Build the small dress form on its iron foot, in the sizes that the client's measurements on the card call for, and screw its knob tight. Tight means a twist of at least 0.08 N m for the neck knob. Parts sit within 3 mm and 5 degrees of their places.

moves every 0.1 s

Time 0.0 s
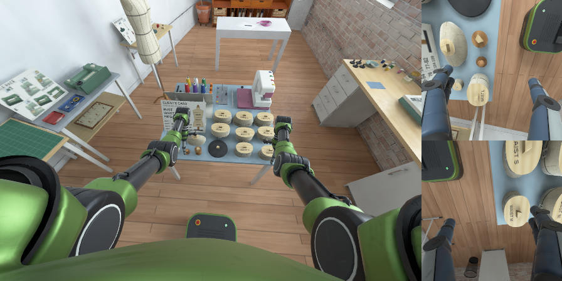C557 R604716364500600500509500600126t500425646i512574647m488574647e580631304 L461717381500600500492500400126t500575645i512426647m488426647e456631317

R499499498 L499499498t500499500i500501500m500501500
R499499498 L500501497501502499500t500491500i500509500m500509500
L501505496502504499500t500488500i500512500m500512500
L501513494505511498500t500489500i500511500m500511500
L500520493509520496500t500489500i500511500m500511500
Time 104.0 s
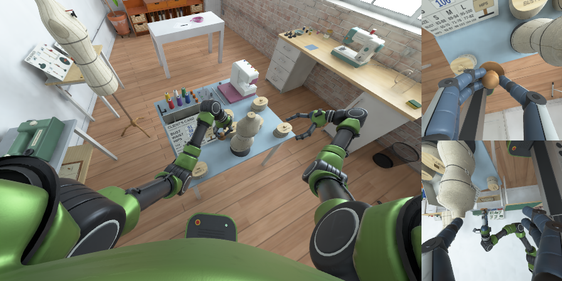C557 R614656369419557489513500401104t500439646i512560646m488560647e605629293 L521678374500600501600500509020t500519645i512482646m488481646e469644295

R499488498e501482501
hold
hold
hold
hold
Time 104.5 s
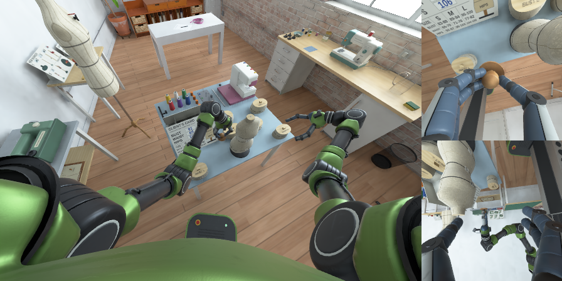C557 R614658369419557489513500401104t500439646i512560646m488560647e605629293 L521680374500600501600500509020t500519645i512482646m488481646e469645295

R498498499 B502495507
B506484522
B511472539
B516462552
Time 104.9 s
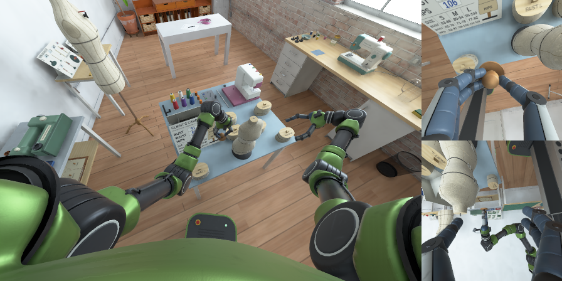C557 R616657370419558489513500401104t500439646i512560646m488560647e607628294 L522679375500600501600500509020t500519645i512482646m488481646e472644296

B520455561
B521451566
B520453564
B518459557
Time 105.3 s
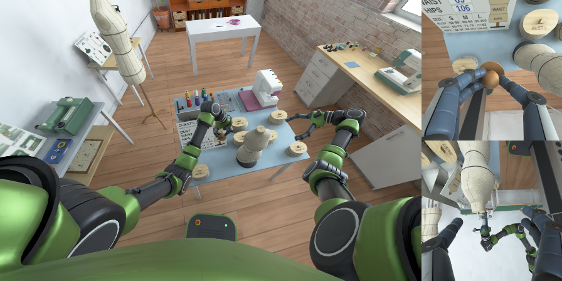C557 R614658370419557489514500401104t500439646i512560646m488560647e603628293 L520680374499600501600501509020t500519645i512482646m488481646e467644295

B514468546
B509479531
B503491513
hold
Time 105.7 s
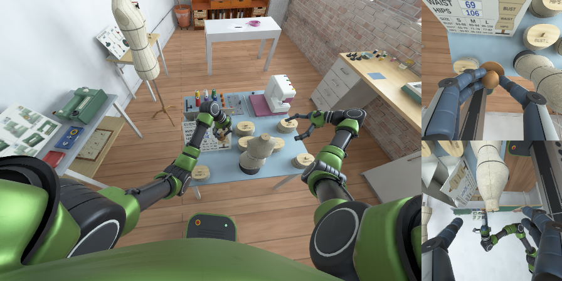C557 R613658369419557488514500401104t500439646i512560646m488560647e602629291 L519680373500600500600500509020t500519645i512482646m488481646e467645293

hold
hold
hold
hold
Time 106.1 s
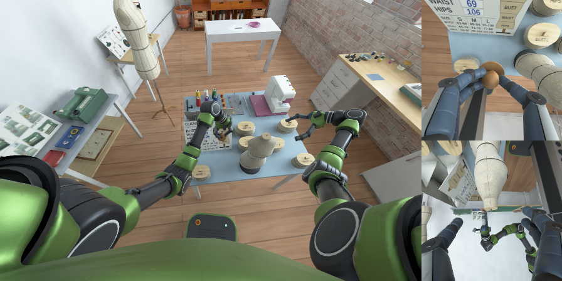C557 R615657370419557489514500401104t500439646i512560646m488560647e605629294 L521679374500600501600500509020t500519645i512482646m488481646e470645296

hold
hold
hold
hold
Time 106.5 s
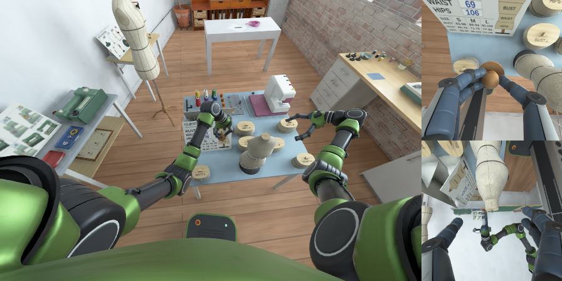C557 R614658369419557489514500401104t500439646i512560646m488560647e604629292 L520679374500600501600500509020t500519645i512482646m488481646e468645294

hold
hold
hold
L503495499
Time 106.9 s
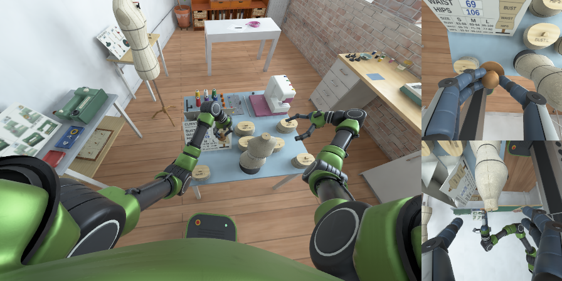C557 R614658369419557489514500401104t500439646i512560646m488560647e605629293 L521679374500600501600500509020t500519645i512482646m488481646e469644295

L507490498
L517482496500498500500
L529477494500496500500
L541472493500493500500
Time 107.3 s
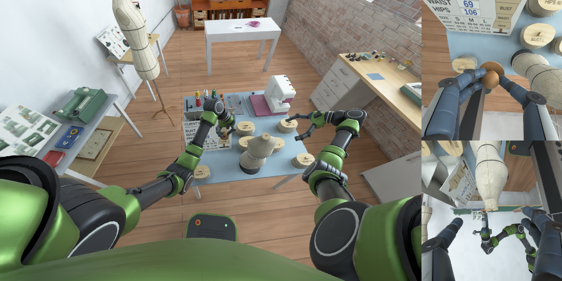C557 R614658369419557489514500401104t500439646i512560646m488560647e605629293 L526675373500600501599500511020t500519645i512482646m488481646e472643296

L551469492500490500500
L556467492500487501500
L559468491500485501500
L559469491500484501500
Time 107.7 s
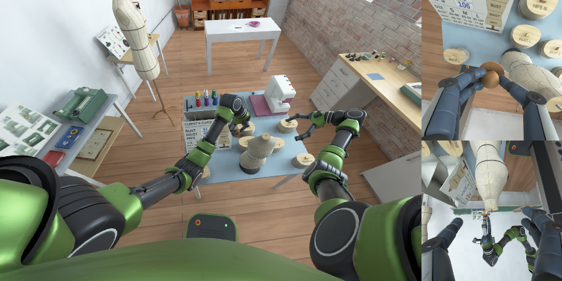C557 R614658369419557489514500401104t500439646i512560646m488560647e604629293 L544665371498600500597502524020t500519645i512482646m488481646e482638299

L560470490500484500500
L560471490500485500500
L560473490500487500500
L559477491500490500500
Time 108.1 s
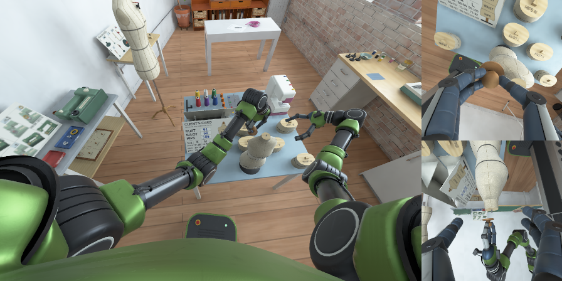C557 R614658369419557489514500401104t500439646i512560646m488560647e604629293 L564656368497600499591503540020t500519645i512482646m488481646e495629301

L555483491501494500500
L544494492501497500500
L531504494
L517511496
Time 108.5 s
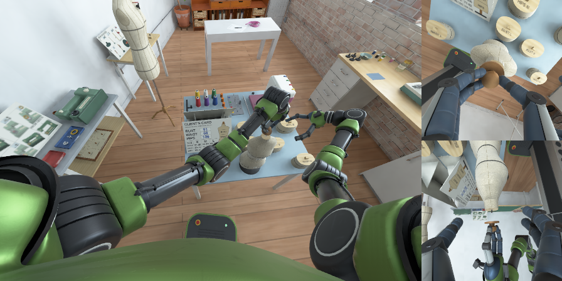C557 R614658369419557489514500401104t500439646i512560646m488560647e604629293 L580653366497600499589503545020t500519645i512482646m488481646e504620302

L507513498
L500510498
hold
hold
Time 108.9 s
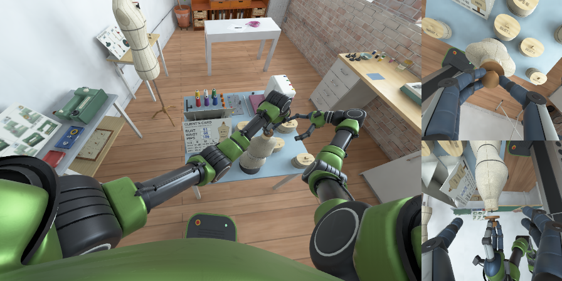C557 R614658369419557489514500401104t500439646i512560646m488560647e604629293 L582656366497600499589503546020t500519645i512482646m488481646e505620302

hold
L499499499
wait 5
L498499498
hold
L497499498
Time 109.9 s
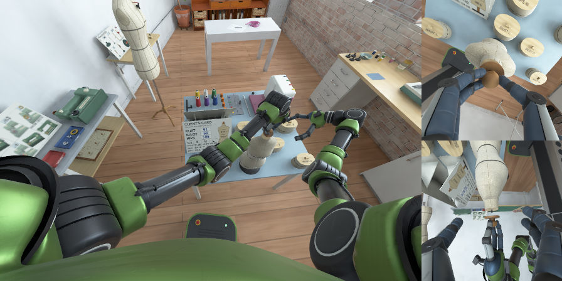C557 R614658369419557489514500401104t500439646i512560646m488560647e604629293 L582657366497600500589503546020t500519645i512482646m488481646e505620302

hold
hold
hold
hold
R495503498 L498502498
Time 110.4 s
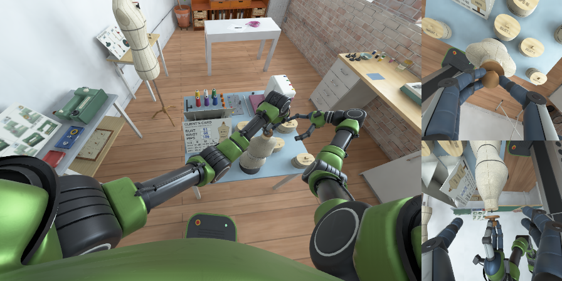C557 R614658369419557489514500401104t500439646i512560646m488560647e604629293 L582657366497600500589503546020t500519645i512482646m488481646e505620301

R492508497 L497506497
R485518497 L497508497
R478528496500501500500 L497507498
R471538495 L498506499
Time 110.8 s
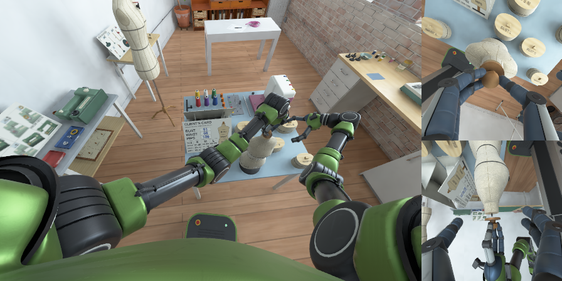C557 R610663369419557489513500401104t500439646i512560646m488560647e601632291 L582659366497600499589503546020t500519645i512482646m488481646e504622301

R466545495 L498506499
R467545495 L498506499
R469541495500501500500 L498506499
R476533495
